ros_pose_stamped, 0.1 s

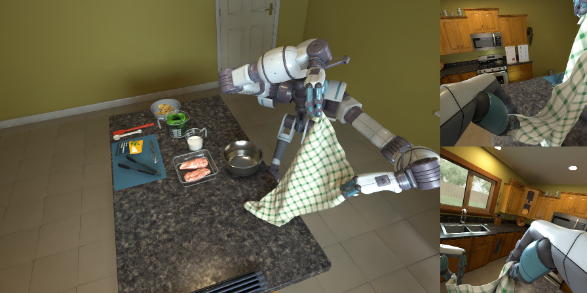R 717 172 575, 45 26 -85, 89 -17 42, 0, tips 19 49 153, 30 62 154, 6 60 153. L 840 346 357, -19 -48 -85, -69 69 -23, 0, tips 21 -49 154, 29 -63 155, 4 -57 153. Camera 1636 254 1156, -67 -36 -65, -45 89 -3
right_pose: {position: {x: 0.7168, y: 0.1723, z: 0.5745}, orientation: {x: 0.719, y: 0.640, z: 0.266, w: 0.053}}
right_gripper: {position: 0.0000}
right_thumb: {thumb_x: 0.0188, thumb_y: 0.0494, thumb_z: 0.1528}
right_index: {index_x: 0.0296, index_y: 0.0616, index_z: 0.1545}
right_middle: {middle_x: 0.0064, middle_y: 0.0603, middle_z: 0.1528}
left_pose: {position: {x: 0.8401, y: 0.3462, z: 0.3575}, orientation: {x: 0.343, y: -0.900, z: 0.199, w: 0.184}}
left_gripper: {position: 0.0000}
left_thumb: {thumb_x: 0.0205, thumb_y: -0.0489, thumb_z: 0.1537}
left_index: {index_x: 0.0295, index_y: -0.0633, index_z: 0.1551}
left_middle: {middle_x: 0.0043, middle_y: -0.0569, middle_z: 0.1525}

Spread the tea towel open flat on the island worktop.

right_pose: {position: {x: 0.6873, y: 0.1665, z: 0.5805}, orientation: {x: 0.714, y: 0.645, z: 0.264, w: 0.060}}
right_thumb: {thumb_x: 0.0265, thumb_y: 0.0863, thumb_z: 0.1350}
right_index: {index_x: 0.0284, index_y: 0.0362, index_z: 0.1414}
right_middle: {middle_x: 0.0066, middle_y: 0.0499, middle_z: 0.1478}
left_pose: {position: {x: 0.8429, y: 0.3629, z: 0.4016}, orientation: {x: 0.352, y: -0.908, z: 0.203, w: 0.103}}
left_gripper: {position: 0.0004}
left_thumb: {thumb_x: 0.0267, thumb_y: -0.0878, thumb_z: 0.1354}
left_index: {index_x: 0.0284, index_y: -0.0352, index_z: 0.1424}
left_middle: {middle_x: 0.0067, middle_y: -0.0480, middle_z: 0.1477}
